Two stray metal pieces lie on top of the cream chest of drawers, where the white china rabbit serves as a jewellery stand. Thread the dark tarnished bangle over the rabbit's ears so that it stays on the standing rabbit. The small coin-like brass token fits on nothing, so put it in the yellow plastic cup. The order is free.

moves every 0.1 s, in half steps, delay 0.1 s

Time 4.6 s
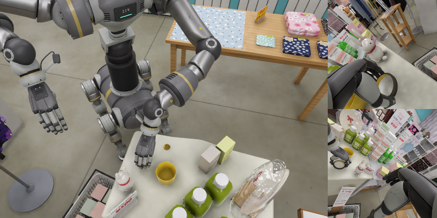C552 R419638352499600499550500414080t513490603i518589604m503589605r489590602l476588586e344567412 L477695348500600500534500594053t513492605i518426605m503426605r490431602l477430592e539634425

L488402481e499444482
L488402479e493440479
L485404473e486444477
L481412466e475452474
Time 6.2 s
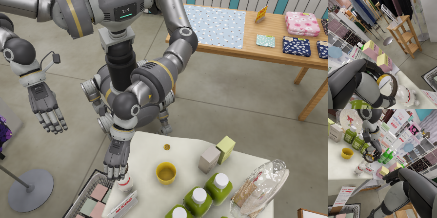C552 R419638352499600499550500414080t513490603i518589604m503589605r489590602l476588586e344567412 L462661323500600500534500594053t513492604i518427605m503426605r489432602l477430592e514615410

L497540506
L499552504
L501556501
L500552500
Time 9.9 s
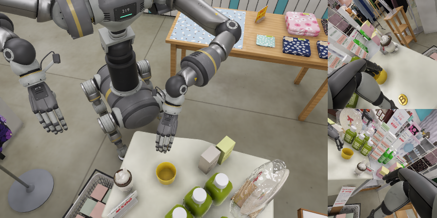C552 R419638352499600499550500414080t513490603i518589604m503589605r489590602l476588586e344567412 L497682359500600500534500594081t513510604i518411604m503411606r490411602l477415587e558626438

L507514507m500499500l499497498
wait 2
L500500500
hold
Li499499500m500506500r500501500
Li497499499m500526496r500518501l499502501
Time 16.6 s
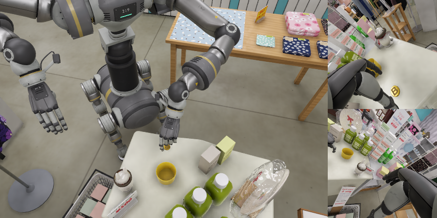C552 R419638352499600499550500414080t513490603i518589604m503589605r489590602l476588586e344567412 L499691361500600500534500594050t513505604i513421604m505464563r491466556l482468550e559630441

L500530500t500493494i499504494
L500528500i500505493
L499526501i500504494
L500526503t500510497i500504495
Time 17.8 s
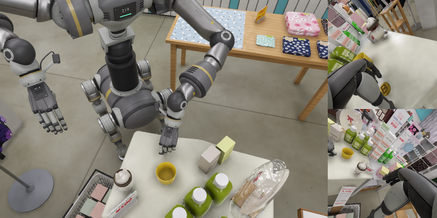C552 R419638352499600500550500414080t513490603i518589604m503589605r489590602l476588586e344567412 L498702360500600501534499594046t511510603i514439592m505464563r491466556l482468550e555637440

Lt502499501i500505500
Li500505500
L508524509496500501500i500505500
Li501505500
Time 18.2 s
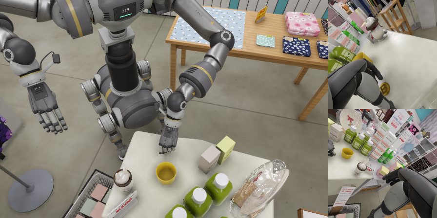C552 R419638352499600500550500414080t513490603i518589604m503589605r489590602l476588586e344567412 L498702360501600501535498594043t511511603i514445592m505464563r491466556l482468550e555637439

Li501505500
Li501505500
Li500505500
Li500505500
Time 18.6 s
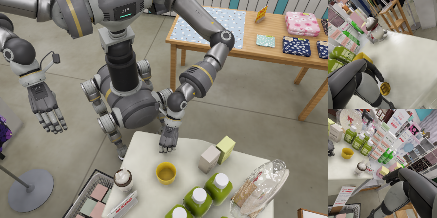C552 R419638352499600499550500414080t513490603i518589604m503589605r489590602l476588586e344567412 L498702360501600501535499594040t511511603i516451592m505464563r491466556l482468550e555637440

Li501505500
Lt501494502i500501499
Lt502488503i501503498m500499498r500500498l500499499
Lt501486503i500503498m500500497l501500498
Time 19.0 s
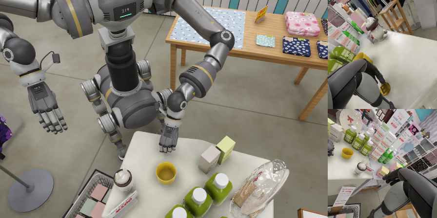C552 R419638352499600499550500414080t513490603i518589604m503589605r489590602l476588586e344567412 L498702361501600501535499594038t511510603i516456591m505464562r491466555l482467550e555637440

Lr500500497l501500498
L506526506m500500497l501500498
Lm500500497r500500498l500500498
Lr500500498l500500498
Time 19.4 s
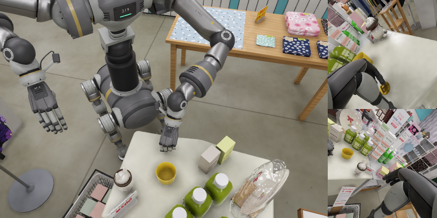C552 R419638352499600499550500414080t513490603i518589604m503589605r489590602l476588586e344567412 L498702361501600502535498594035t511509603i516459590m505464558r491467553l482467547e555637440

Li500501500m500500497r500500498l500500498
Lr500500498
Lr500499498l500499498
Lt502486503m500499499
Lt502486503m500499499r500499499
Lr500499499l500499499
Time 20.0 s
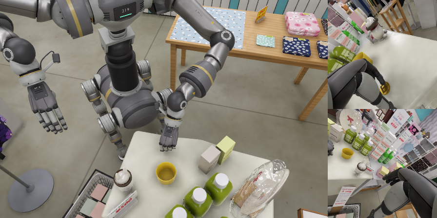C552 R419638352499600499550500414080t513490603i518589604m503589605r489590602l476588586e344567412 L498702361501600502535498594035t511509603i517459590m505463555r492466549l482466544e555637440

Lr500499499
Lt502486502i500501500
Lr500499499
hold
Lt502484501i500502499
Lt502484500
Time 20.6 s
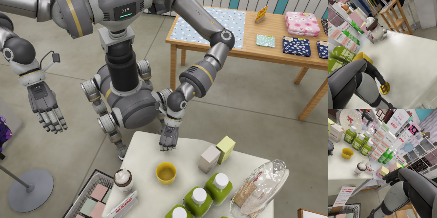C552 R419638352499600499550500414080t513490603i518589604m503589605r489590602l476588586e344567412 L498702361501600502535498594035t511509603i517460590m505463554r492464548l482465544e555637440

hold
Lt502483500
Lt502483500
Lt502483500
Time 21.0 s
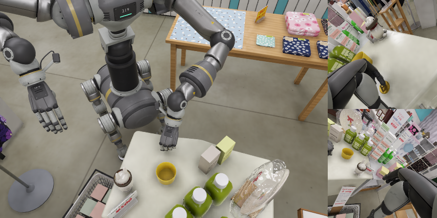C552 R419638352499600499550500414080t513490603i518589604m503589605r489590602l476588586e344567412 L498702361501600502535498594034t511509600i517462589m505463554r492464548l482465544e555637440

hold
Lt502483500
hold
hold
hold
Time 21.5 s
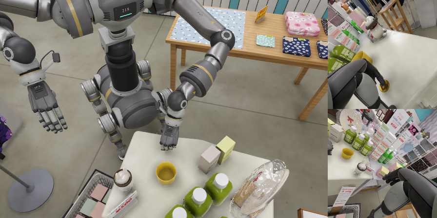C552 R419638352499600499550500414080t513490603i518589604m503589605r489590602l476588586e344567412 L499702362502600502534498594030t511504600i517462589m505463554r492464548l482465544e555637440

hold
hold
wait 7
L500516497
L501508499
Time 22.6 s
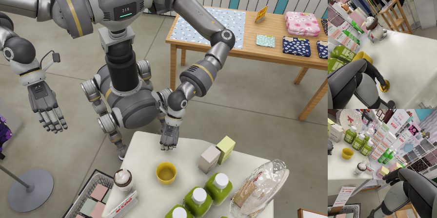C552 R419638352499600499550500414080t513490603i518589604m503589605r489590602l476588586e344567412 L499702362501600502534498594024t511498600i517462589m505463554r492464548l482465544e556637440

L501500496e504496504
L502488493t501497500
L499470482
L499456470
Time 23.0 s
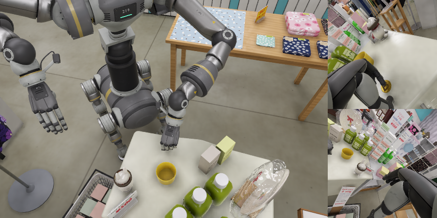C552 R419638352499600499550500414080t513490603i518589604m503589605r489590602l476588586e344567412 L499701361501600500534499594017t513491599i517462589m505463554r492464548l482465544e556635440

L499446456t499507499i499496502m500501508r500502508l501502507
L498446446t499503495
L495456435t500501494r500501506
L495472426t501497494
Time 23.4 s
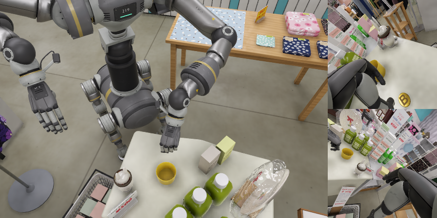C552 R419638352499600499550500414080t513490603i518589604m503589605r489590602l476588586e344567412 L499690352500600499535500594021t512495598i516459591m506464560r492466554l482467549e554629435

L498490424t500496495
L501504429t500496497
L501520446t500495498e454504467
L499530465t501496499
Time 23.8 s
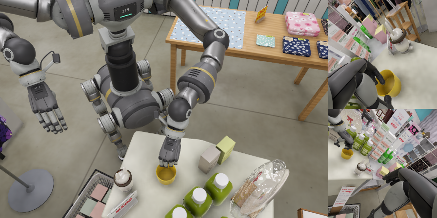C552 R419638352499600499550500414080t513490603i518589604m503589605r489590602l476588586e344567412 L498686336500600500535500594017t513491591i516458591m505464562r492466556l482467550e544628426

L500532480t501495500
L499530493t501495500
hold
L501508501t500495500
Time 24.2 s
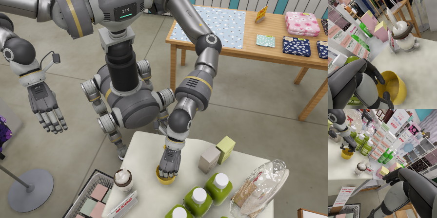C552 R419638352499600499550500414080t513490603i518589604m503589605r489590602l476588586e344567412 L498692331500600500535500594012t514485591i516458591m505464562r492466556l482467550e538630422

Lt500495500
Lt500495500
Lt501495500
Lt501495500
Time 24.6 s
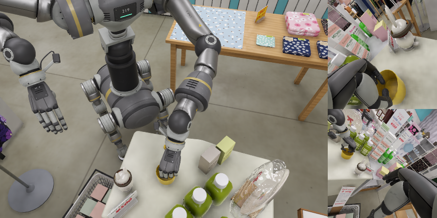C552 R419638352499600499550500414080t513490603i518589604m503589605r489590602l476588586e344567412 L498693331500600499535500594005t514478591i516458591m505464562r492466556l482467550e538630422

L499502501t500495500
L499504501t500494499
L500504500t500494499
Lt500494500
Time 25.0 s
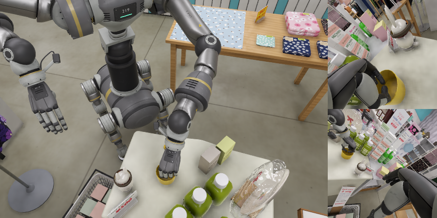C552 R419638352499600499550500414080t513490603i518589604m503589605r489590602l476588586e344567412 L498693331500600499534500594000t514473591i516458591m505464562r492466556l482467550e538631423

Lt500495500
Lt500496500
L499488501t500502500i499494500
L499468504t500507500i499491500
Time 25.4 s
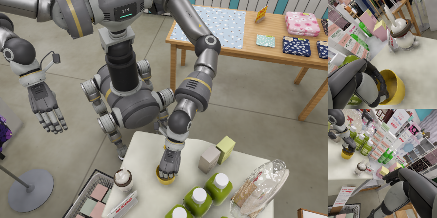C552 R419638352499600499550500414080t513490603i518589604m503589605r489590602l476588586e344567412 L498693331500600499534500594000t514467591i516457592m505464562r492466556l482467550e538631422

L501460524t500510500i499488500
L502472559t500511501i499488500
L504486585t499511500i498489500
L503492592t499510501i499491500e566490553
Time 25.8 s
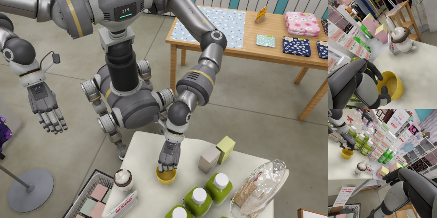C552 R419638352499600499550500414080t513490603i518589604m503589605r489590602l476588586e344567412 L498686337500600499534501594010t514476591i515445592m505464562r492466556l482467550e545627426

L501496588t499506500i499495500
L502498574
L502504559t500501499
L501502541
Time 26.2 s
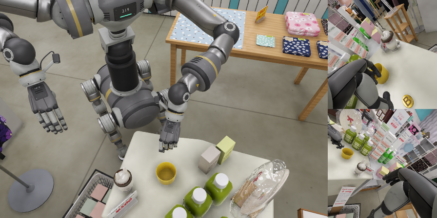C552 R419638352499600499550500414080t513490603i518589604m503589605r489590602l476588586e344567412 L499685356500600499534501594023t513485591i513436592m505464562r492466556l482467550e557627437

L500500523
L500500508
hold
hold
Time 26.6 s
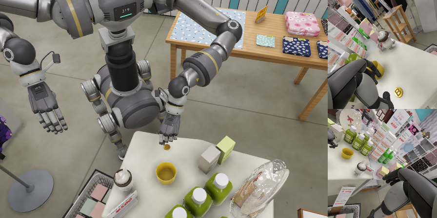C552 R419638352499600499550500414080t513490603i518589604m503589605r489590602l476588586e344567412 L499685362500600499534501594023t513486590i513436592m505464562r492466556l482467550e560627441

hold
L499526499
L497550497
L499566499e487530498
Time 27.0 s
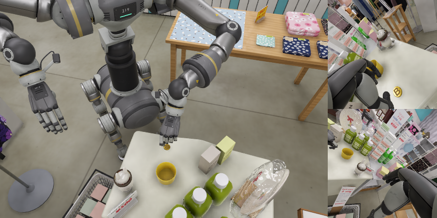C552 R419638352499600499550500414080t513490603i518589604m503589605r489590602l476588586e344567412 L499689362500600500534500594023t513486590i513436592m505464562r492466556l482467550e559628441

L501564499
L500552500
L500540500t500499500i500502500
L500528500t501495500i501505500
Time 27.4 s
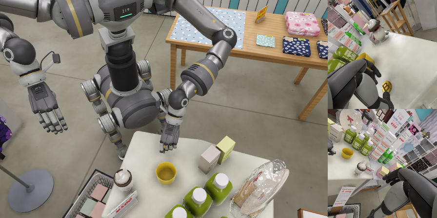C552 R419638352499600499550500414080t513490603i518589604m503589605r489590602l476588586e344567412 L499702361500600500535500594023t513486590i513436592m505464562r492466556l482467550e556636441

L500524500
L500514500t500496500i500505500
Li500505500
Lt500498500
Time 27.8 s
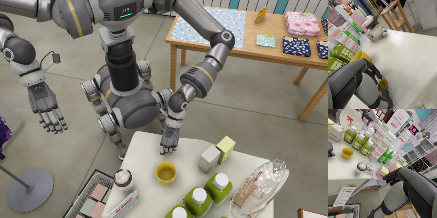C552 R419638352499600499550500414080t513490603i518589604m503589605r489590602l476588586e344567412 L499704361500600499535501594015t514481590i514443591m505464562r492466556l482467550e555637441

Lt500497500i500504501
Li500504501
Lt500500501i500500501
Lt500497499i500502499m500500499r500500498l500500498
Li501503499m500500497
Lt501496499i501505499r500500497
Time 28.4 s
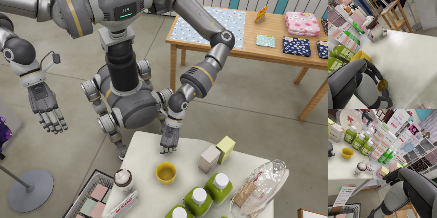C552 R419638352499600499550500414080t513490603i518589604m503589605r489590602l476588586e344567412 L499704361500600499535501594013t514480590i514444591m505464562r492466555l482467550e555637441

Lm500500497l501500498
Lt500497499m500500497r500500498
hold
Lm500500497r500500498l500500498
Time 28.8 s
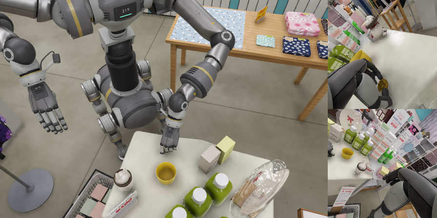C552 R419638352499600499550500414080t513490603i518589604m503589605r489590602l476588586e344567412 L499704361500600499535501594013t514479590i515444591m505464558r492466552l483467547e556637441

hold
hold
L501498501m500499499r500499498l500499499
L500490500
L499482499
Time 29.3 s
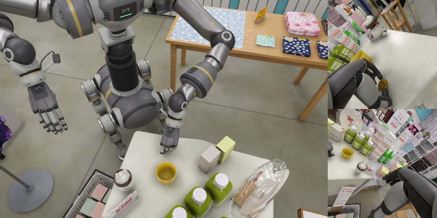C552 R419638352499600499550500414080t513490603i518589604m503589605r489590602l476588586e344567412 L499704361500600499535501594013t514479591i515444592m506463555r492466550l482467545e556637441

L499474496
L499464484r499499499l500499499
L499454470e496466476
L498448455
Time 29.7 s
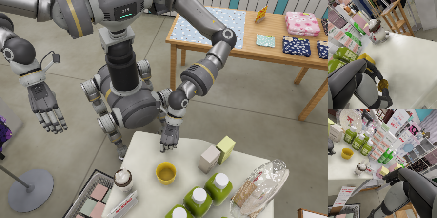C552 R419638352499600499550500414080t513490603i518589604m503589605r489590602l476588586e344567412 L499697359500600499535501594013t514479591i515444592m505463554r492465549l482466544e556632438

L499448445
L498458435
L497470428
L497488425
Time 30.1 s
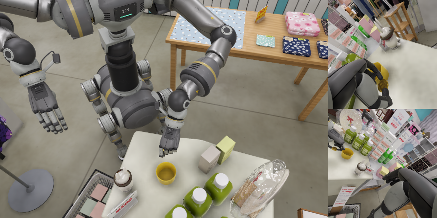C552 R419638352499600499550500414080t513490603i518589604m503589605r489590602l476588586e344567412 L499688348500600500535500594013t514479591i515444592m505463554r491465548l482465544e552628432

L498500429
L499516445
L501526463
L500530483
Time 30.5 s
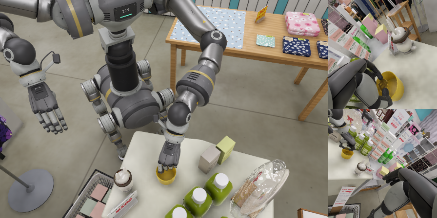C552 R419638352499600499550500414080t513490603i518589604m503589605r489590602l476588586e344567412 L498688334500600500535500594013t514479591i515444592m505463554r491465548l482465544e541628424

L500526494
L499518499
hold
hold
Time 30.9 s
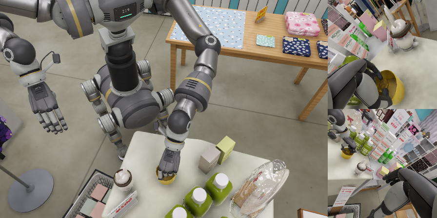C552 R419638352499600499550500414080t513490603i518589604m503589605r489590602l476588586e344567412 L498693331500600500535500594013t514479591i515444592m505463554r491465548l482465544e538631422

hold
hold
Lt500498499i500504498
Lt500499500i500501500
Lt500501500i500499500
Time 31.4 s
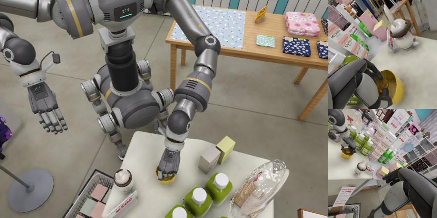C552 R419638352499600499550500414080t513490603i518589604m503589605r489590602l476588586e344567412 L498693331500600500535500594013t514479591i514444592m505463554r491465548l482465544e538631422

hold
Lt500502500i500498500
Lt499504500i499495500m500501503r500502502l500501502
Lt499505500i499494500m500500505r500502503l500502503
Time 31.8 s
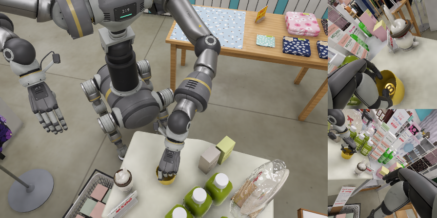C552 R419638352499600499550500414080t513490603i518589604m503589605r489590602l476588586e344567412 L498693331500600500535500594015t514480591i514443592m505463555r491465548l482465544e538631422

Lt499503499m500501506r500501505l500501502
Lr500500504l501501503
Lm500500503r500500503
L500496500t500501500i500499499
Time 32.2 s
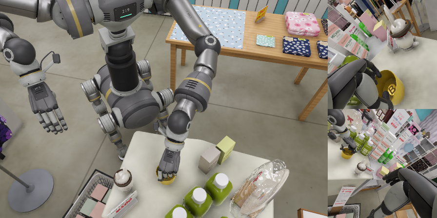C552 R419638352499600499550500414080t513490603i518589604m503589605r489590602l476588586e344567412 L498693331500600500534500594021t513484590i514437592m505464561r491466553l482467548e538631422

L500480503i500498499r500500502l500500501e508482500
L500460506l500500501e517472500
L500450508t499504500i499496500l500500501e521470505
L496450513t500502500i500498500e521472505
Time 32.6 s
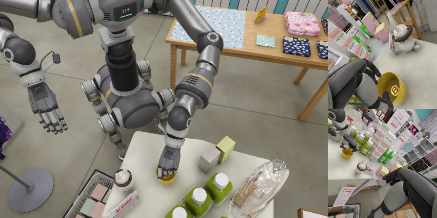C552 R419638352499600499550500414080t513490603i518589604m503589605r489590602l476588586e344567412 L498687332500600499535500594023t513485590i514435591m505463562r491466555l482468549e539628423

L497452514t499505500i499496500
L496454515t500502500i500498500
L493456521t500505502i499495502
L494454525t500501500i500499500
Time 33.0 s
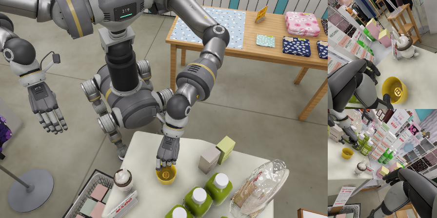C552 R419638352499600499550500414080t513490603i518589604m503589605r489590602l476588586e344567412 L497677335500600499534501594029t513489591i513432591m505463562r491466556l482468550e544622424

L492452530t501504503i500496503
L492452535t501502502i500498502
L491456539t500506506i500495506
L491460539t499503504i500500501e524472516
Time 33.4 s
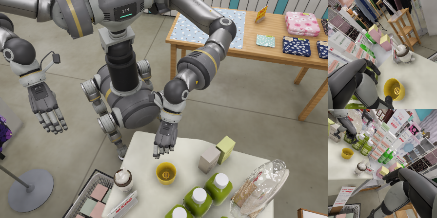C552 R419638352499600499550500414080t513490603i518589604m503589605r489590602l476588586e344567412 L495667342500600499534501594035t513493593i513427594m505463562r491466556l482468550e549617427

L492468532t499504504i500497504
L493478524t500505506i500495507
L496490513t501508507i500493509
Lt501508505i500493505
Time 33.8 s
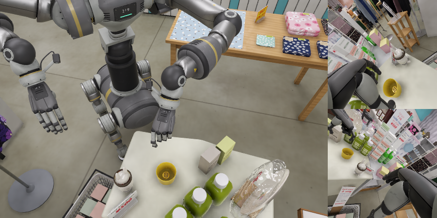C552 R419638352499600499550500414080t513490603i518589604m503589605r489590602l476588586e344567412 L494661349500600499534501594045t513500601i512421602m505463562r491466556l482468550e554613430

Lt501508502i501493501
Lt500505500i501493499
Lt499504499i500496499
hold
hold
